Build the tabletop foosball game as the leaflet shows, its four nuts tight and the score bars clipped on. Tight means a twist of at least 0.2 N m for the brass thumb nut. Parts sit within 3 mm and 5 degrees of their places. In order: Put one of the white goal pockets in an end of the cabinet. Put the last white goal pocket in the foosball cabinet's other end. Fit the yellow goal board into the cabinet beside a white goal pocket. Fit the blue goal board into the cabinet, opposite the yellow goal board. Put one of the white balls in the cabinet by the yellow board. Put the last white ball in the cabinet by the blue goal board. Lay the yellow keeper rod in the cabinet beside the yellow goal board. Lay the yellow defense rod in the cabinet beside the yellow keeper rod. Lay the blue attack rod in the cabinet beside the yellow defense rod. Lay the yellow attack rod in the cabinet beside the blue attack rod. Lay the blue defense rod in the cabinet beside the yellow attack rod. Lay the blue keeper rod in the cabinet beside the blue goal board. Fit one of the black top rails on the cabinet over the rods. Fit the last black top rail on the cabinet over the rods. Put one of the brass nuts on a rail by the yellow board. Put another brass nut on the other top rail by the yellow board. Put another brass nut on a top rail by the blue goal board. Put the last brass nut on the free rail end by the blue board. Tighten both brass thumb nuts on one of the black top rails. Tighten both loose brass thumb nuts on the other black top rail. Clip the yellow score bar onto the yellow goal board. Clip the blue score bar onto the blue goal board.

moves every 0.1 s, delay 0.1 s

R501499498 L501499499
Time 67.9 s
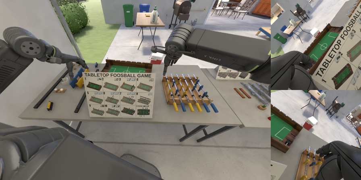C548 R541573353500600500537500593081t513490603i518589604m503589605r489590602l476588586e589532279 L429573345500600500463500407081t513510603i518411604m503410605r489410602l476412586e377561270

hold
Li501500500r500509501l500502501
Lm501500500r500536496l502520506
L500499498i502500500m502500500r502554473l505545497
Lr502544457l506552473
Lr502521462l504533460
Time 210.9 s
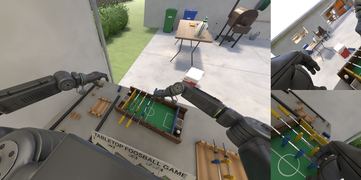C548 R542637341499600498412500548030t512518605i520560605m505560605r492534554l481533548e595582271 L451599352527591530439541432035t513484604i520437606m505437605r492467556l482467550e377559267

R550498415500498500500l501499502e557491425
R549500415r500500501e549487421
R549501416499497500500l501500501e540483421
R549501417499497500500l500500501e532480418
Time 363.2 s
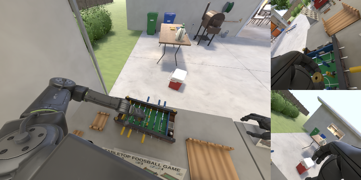C548 R618598285501591541502459591038t512514605i520564605m505565605r492534556l482533550e614544175 L510654315500600500401500487017t513475604i520446605m505444605r492464547l482465543e416577319

L585506463500521500500
L583508462500521500500
L580510463500520499500t501488497i499504499e593506502
L579511465500520499500
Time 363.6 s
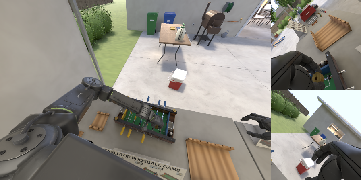C548 R617597285501591540502459591038t512514605i520564605m505565605r492534556l482533550e614544175 L537656303499600500401499511017t513475604i520446605m505444605r492464547l482465543e445583326

L573515469501518499500
L561524474501516499500t500490497i500503499m500507498
L543532481501511499500t500491497m500506498
L525535490500506498500t500492498i500502500
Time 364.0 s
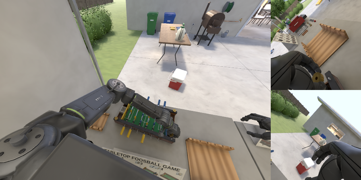C548 R617597285501591541502459591038t512514605i520564605m505565605r492534556l482533550e613544175 L560662293499600500405499531018t513475604i520446605m505444605r492464547l482465543e473583322

L512530497t500493498
L503519502t500492498
L500509503501500499500t500493498i499502499m500506498
L499502501m500505498
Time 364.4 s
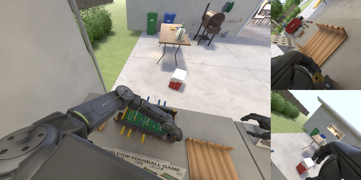C548 R617597285501591541502459591038t512514605i520564605m505565605r492534556l482533550e613544175 L565671292500600500406500535018t513475604i520446605m505444605r492464547l482465543e482588316

Lt500494498i499501499
Lt500495499m500504499
Lt500493499m499505499l500500501
Lt500490498i500503500m499506498
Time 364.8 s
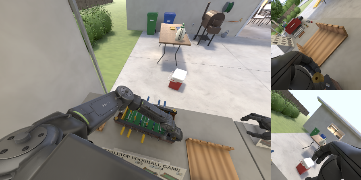C548 R617597285501591541502459591038t512514605i520564605m505565605r492534556l482533550e613544175 L565672292500600500406500535019t513476604i519445605m506444605r492464547l482465543e482589316

L497499500t500490497l500499500
Lt500492498l500500499
L497499500t500494498i500502499m500504498
Lt499496499i500501500l500501500
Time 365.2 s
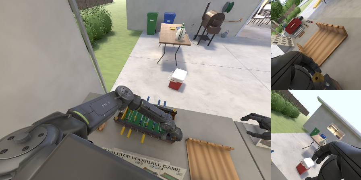C548 R617597285501591541502459591038t512514605i520564605m505565605r492534556l482533550e613544175 L565672292500600500406500535018t513475604i520446605m505444605r492464547l482465543e482589316

Lt499497499i500500499m501503499r500500501l501501501
Lt499496499m501504499l501500502
Lt500495499
L498500499t500492498i499502500m500505498
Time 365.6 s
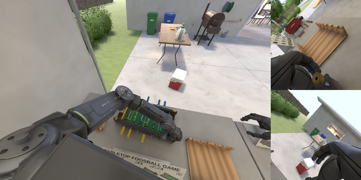C548 R617597285501591541502459591038t512514605i520564605m505565605r492534556l482533550e613544175 L565672292500600500406500535019t513476604i520445604m506443605r492464548l482466544e482589316

L498507500499500500500t501490497i499503500m499506498l500500499
L497514500r500500499
L498517500m500507498
L498515499t500492498
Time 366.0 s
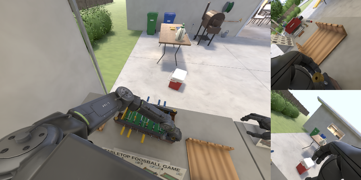C548 R617597285501591541502459591038t512514605i520564605m505565605r492534556l482533550e613544175 L564675292500600500406500535018t513475604i520445605m505443605r492464548l482465544e482590315

L498511499m500506498r499499499
L498508500t499493498
L498505499
L497503499t500494498i500502499
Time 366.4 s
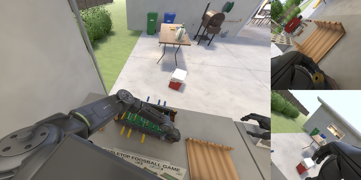C548 R617597285501591541502459591038t512514605i520564605m505565605r492534556l482533550e613544175 L564679292500600499406500535018t513475604i520446605m505444605r491464547l482465543e482593313

L498501498m500505498
L499501499i500501500r500501500
L500501499t500491498i500502500m500506498
L501501500t500489498i500503500m500507498
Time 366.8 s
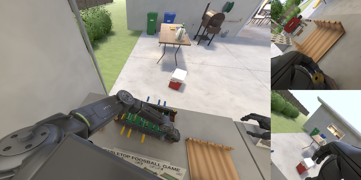C548 R617597285501591541502459591038t512514605i520564605m505565605r492534556l482533550e613544175 L564679292500600500406500535018t513475604i520445605m505444605r491464547l482465543e482593313

Lt500490498r500499500
L499501501t500491498m500506498
Lt500492498i499501499m500505498
L497501500t500495499i500499500m500503499
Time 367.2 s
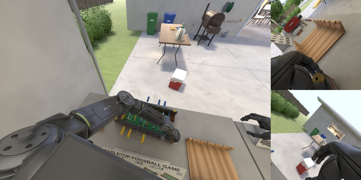C548 R617597285501591541502459591038t512514605i520564605m505565605r492534556l482533550e613544175 L565680292500600499406500535018t513476605i520446605m505444605r491464547l482465543e483594312

Lt499496499r500501501l500500501
L498501499m500503499r500501502
Lr500501502l500501502
Li499501500m500504499
Lt500495499
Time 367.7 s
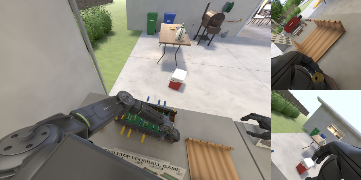C548 R617597285501591541502459591038t512514605i520564605m505565605r492534556l482533550e613544175 L564680292500600500406500535019t513476604i520445605m505444605r491465549l482466545e483594312

Lt500494498i499502499
Ll501499499
Lm500505499
L499500499t500497499i500501500m500503499
Lt500500501i500500501m500501500l500501501
L499499499t500501500i500499500m500499500l500501501e498505497
Lt500501500i500498500m500498500e496506497
L498497499t500502500i500497500m500497500
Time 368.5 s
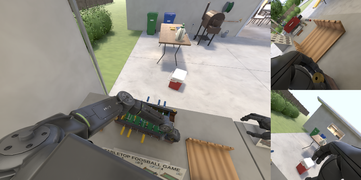C548 R617597285501591541502459591038t512514605i520564605m505565605r492534556l482533550e613544175 L565680292500600500406500535021t513477605i519445605m505443605r491465550l482466545e483594312

L498494499t500502500i500497500m500497500
L498489499t500508500i500492500m500492500r500500502l500500501
L499482499t500508500i500492500m500494500r500501504l500500502
L499474499l500500502
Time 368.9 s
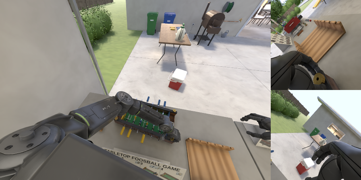C548 R617598285501591541502459591038t512514605i520564605m505565605r492534556l482533550e613544175 L564678292500600500406500535031t513482604i520439605m506437605r491465551l482466546e481595312

L498465498r500501503l500500502
L497461498t499502500r500500502
L496463498l500500501
L497471499r500500501l501500501
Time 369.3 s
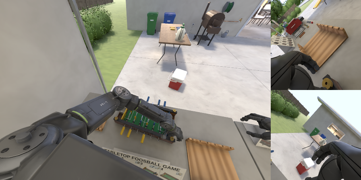C548 R617598285501591541502459591038t512514605i520564605m505565605r492534556l482533550e613544175 L564668292500600500406500535039t513486604i520434605m506435605r492466555l481467548e479590316

L498483500500500501500
hold
Ll500500501
L499499499
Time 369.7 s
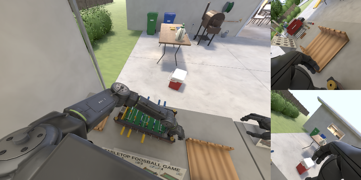C548 R617598285501591541502459591038t512514605i520564605m505565605r492534556l482533550e613544175 L564662292499600500406499535040t512487604i520434605m506435605r492466555l482467549e478587319

hold
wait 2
B500497500
B502488499
B504475499
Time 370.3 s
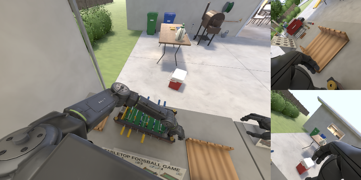C548 R618597285501591541502459591038t512514605i520564605m505565605r492534556l482533550e614544175 L564662292499600500406500535040t512487604i520434605m506435605r492466555l482467550e478586319

B506463498
B507456498
B507456498
B506462499
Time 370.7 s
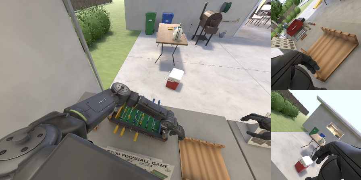C548 R618598285501591541502459591038t512514605i520564605m505565605r492534556l482533550e611544176 L564662292499600500406499535040t512487604i520434605m506435605r492466555l482467550e476587319

B504474499
B502488499
hold
hold
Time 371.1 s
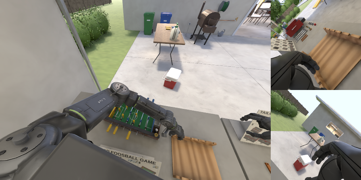C548 R616598285501591541502459591038t512514605i520564605m505565605r492534556l482533550e611544175 L562662292499600500406499535040t512487604i520434605m506435605r492466555l482467550e475586320

hold
hold
hold
hold
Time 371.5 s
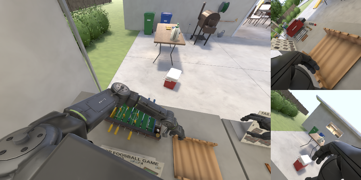C548 R618598285501591541502459591038t512514605i520564605m505565605r492534556l482533550e614544175 L564662292499600500406499535040t512487604i520434605m506435605r492466555l482467550e479587319

hold
hold
hold
hold
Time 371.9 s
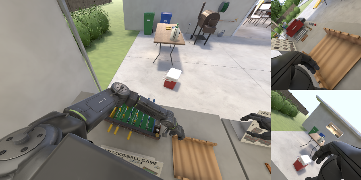C548 R617597285501591541502459591038t512514605i520564605m505565605r492534556l482533550e613544175 L564662292499600500406499535040t512487604i520434605m506435605r492466555l482467550e478586319

hold
hold
hold
R497504499e501505501 L498504499e501505500
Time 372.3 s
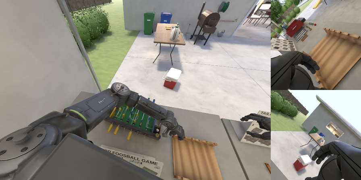C548 R617598285501591541502459591038t512514605i520564605m505565605r492534556l482533550e613544175 L564662292499600500406499535040t512487604i520434605m506435605r492466555l482467550e478587319

R497512500e501513501 L498512500e501513500
R498522500e501523501 L498522500e501522499
R499529500e502528502 L499529500e501528498
R499531499e501529502 L499531499e502530498
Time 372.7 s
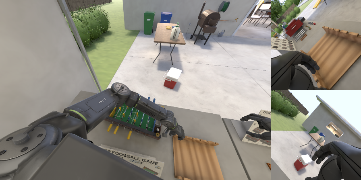C548 R617598285501591541502459591038t512514605i520564605m505565605r492534556l482533550e614543175 L564663292499600500406499535040t512487604i520434605m506435605r492466555l482467550e478586319

R498531499e501530501 L499531499e501530498
R498528499e501528501 L499528499e501528499
R497524500e500527501 L498524499e501526500
R498517500e500522500 L499517499e500521502
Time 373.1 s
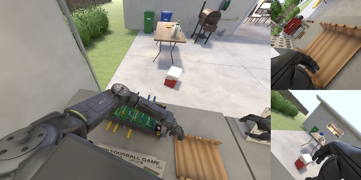C548 R617599285501591541502459591038t512514605i520564605m505565605r492534556l482533550e614544175 L564664292499600500406499535040t512487604i520434605m506435605r492466555l482467550e478586318

hold
R498503499 L499503500
hold
hold
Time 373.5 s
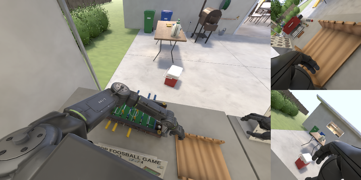C548 R617597285501591541502459591038t512514605i520564605m505565605r492534556l482533550e613544175 L564662292499600500406499535040t512487604i520434605m506435605r492466555l482467550e478586319

hold
hold
R491507510498496500500 L492488504500497500500
R482516520496491500500 L483479512500493500500
R469527535494485499500 L466476529500486500500
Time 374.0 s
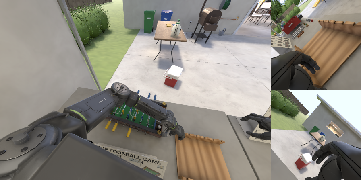C548 R617598285501592540502460591038t512514605i520564605m505565605r492534556l482533550e614545176 L564662292499600500406499534040t512487604i520434605m506435605r492466555l482467550e477586320

R459536546493480499500 L451483544500479500500
R452542555491477498500 L440490555500474499500
R450544559491476498500 L434495559500471500500
R450544559491476497500 L433498560500470500500e427497501
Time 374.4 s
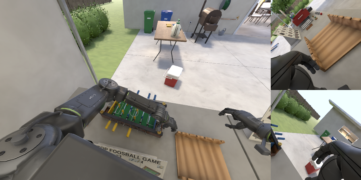C548 R606609298494594533483467593038t512514605i520564605m505565605r492534556l482533550e622554192 L551655304500600500401500515040t512487604i520434605m506435605r492466555l482467550e460584325

R450544558491475496500 L434500561500470500500
R450545556491475495500e492540586 L433500562500470500500
R450546555492475494500e483536587 L431500564500470500500
R451546556492475494500 L430499563500470501500
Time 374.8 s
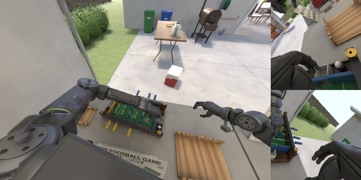C548 R591624317490598520457478588038t512514605i520564605m505565605r492534556l482533550e624570219 L530655324500600499402500482040t512487604i520434605m506435605r492466555l482467550e438583324

R451546556493475493500 L431499562501470501500
R450546556493476493500 L432499560501470501500
R451546554494477493500 L433500559501470500500
R456542548495479493500 L433500558500470500500e471490488
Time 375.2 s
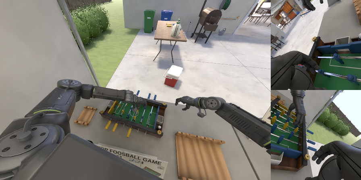C548 R575639335492599508433489573038t512514605i520564605m505565605r492534556l482533550e614581246 L509655344500600499413500450040t512487604i520434605m506435605r492466555l482467550e421581319

R463536542496482493500 L433500557500470500500
R472528533498486494500 L433499556501470500500
R480521524499489495500 L433499554501470501500
R488513514 L435500554501471501500
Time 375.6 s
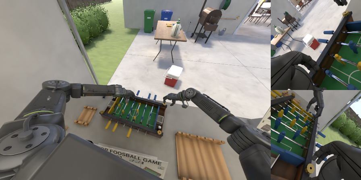C548 R563652350497600501418498557038t512514605i520564605m505565605r492534556l482533550e594587268 L487655363500600499435500424040t512487604i520434605m506435605r492466555l482467550e412578315

R495506506500497498500 L438501554501472501500
L444500550501474500500e503498503
L451499544501478500500
L460498535501482500500
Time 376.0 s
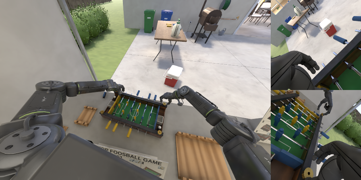C548 R560656354500600500415500552038t512514605i520564605m505565605r492534556l482533550e586588274 L467656381500600499462499407040t512487604i520434605m506435605r492466555l482467550e409577313

L469498526501486501500
L482498515
L492498507
hold
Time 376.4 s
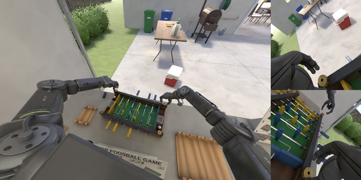C548 R560656354500600500415500552038t512514605i520564605m505565605r492534556l482533550e586588273 L455655392501600500479500402040t512487604i520434605m506435605r492466555l482467550e410576314

hold
L501499498500500500500
L501499498
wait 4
L503499498
hold
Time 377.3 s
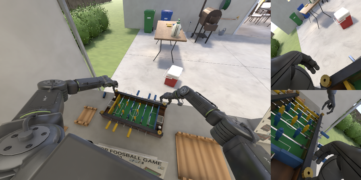C548 R560656354500600500415500552038t512514605i520564605m505565605r492534556l482533550e586588274 L454655392500600500480500402040t512487604i520434605m506435605r492466555l482467550e410576315

R500498497 L503498498
hold
L501498498
R500499498
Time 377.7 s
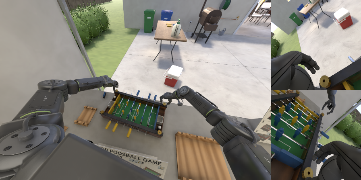C548 R560656354500600500415500552038t512514605i520564605m505565605r492534556l482533550e586588273 L455655392500600500480500402040t512487604i520434605m506435605r492466555l482467550e411576315

hold
hold
L501499498e501508498
Le500517493
Le500523490
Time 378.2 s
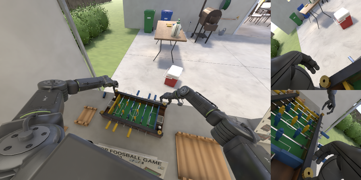C548 R560656354500600500415500552038t512514605i520564605m505565605r492534556l482533550e586588273 L455655392500600500480500402040t512487604i520434605m506435605r492466555l482467550e411577315

Le502528488
Le504530487
Le506531486
Le508532486
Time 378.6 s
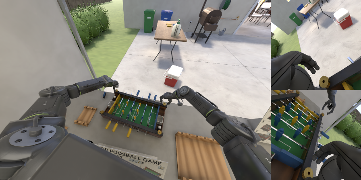C548 R560656354500600500415500552038t512514605i520564605m505565605r492534556l482533550e586588273 L455655392500600500480500402040t512487604i520434605m506435605r492466555l482467550e410584311

Le511533486
Le515534486
Le518534485
Le522534486
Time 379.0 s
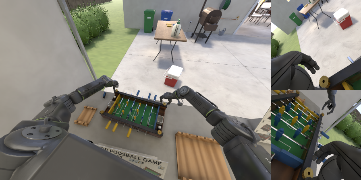C548 R560656354500600500415500552038t512514605i520564605m505565605r492534556l482533550e586588273 L455655392500600500480500402040t512487604i520434605m506435605r492466555l482467550e413595306

Le526534486
Le525527489
hold
hold
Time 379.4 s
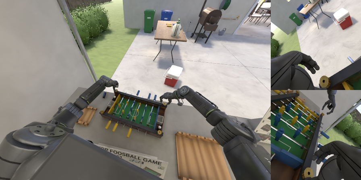C548 R560655354500600500415500552038t512514605i520564605m505565605r492534556l482533550e586588273 L455655392501600499480500402040t512487604i520434605m506435605r492466555l482467550e419605301

hold
hold
hold
hold
Re495506500
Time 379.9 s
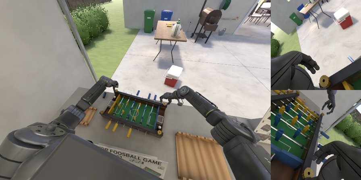C548 R560656354500600500415500552038t512514605i520564605m505565605r492534556l482533550e586588273 L455655392500600500480500402040t512487604i520434605m506435605r492466555l482467550e421607300

Re493511498
Re490515497 L500499499
Re488515497
hold
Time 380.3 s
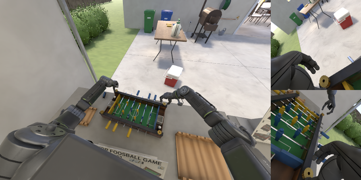C548 R559655354500600500415500552038t512514605i520564605m505565605r492534556l482533550e585591273 L455655392500600500480500402040t512487604i520434605m506435605r492466555l482467550e421607300

Re491508499
hold
hold
hold
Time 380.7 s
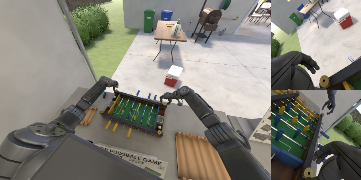C548 R560656354500600500415500552038t512514605i520564605m505565605r492534556l482533550e583594272 L455655392500600500480500402040t512487604i520434605m506435605r492466555l482467550e421607300

hold
R502508501 L501500499500489500500
R504516503 L501501499500478500500
R504520503 L501502499500465500500
R502518502 L501503499500458501500
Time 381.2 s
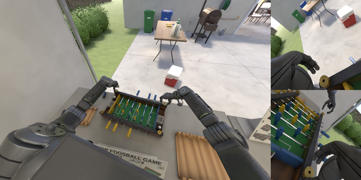C548 R560658354500600500415500552038t512514605i520564605m505565605r492534556l482533550e580594273 L455656392500600500489500401040t512487604i520434605m506435605r492466555l482467550e423608300

R501511500 L501503499500453501500
L501504499500451501500
L501503499501450501500
L501502500501450501500e551498517
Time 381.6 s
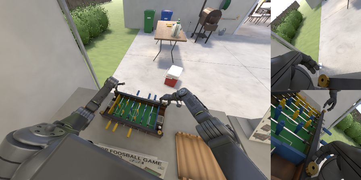C548 R561663355500600500415500552038t512514605i520564605m505565605r492534556l482533550e575593276 L455657392501600499537499407040t512487604i520434605m506435605r492466555l482467550e433612300

L500501500501454501500e566497514
L500502499500458501500e573493513
L502505497499463501500e570485514
L503506495499467502500e556476519
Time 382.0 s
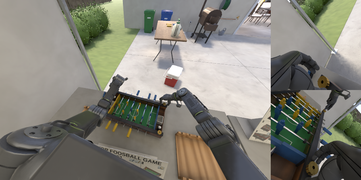C548 R561663355500600500415500552038t512514605i520564605m505565605r492534556l482533550e575593276 L454658393502600501579499438040t512487604i520434605m506435605r492466555l482467550e452612304

L504507495499473502500e539473520
L504509496e524478516
L503510497500491501500
hold
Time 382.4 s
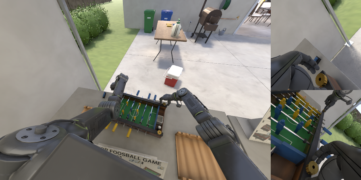C548 R561663355500600500415500552038t512514605i520564605m505565605r492534556l482533550e575593276 L454660393501600500594499465040t512487604i520434605m506435605r492466555l482467550e466605309

hold
hold
L500499498
hold
hold
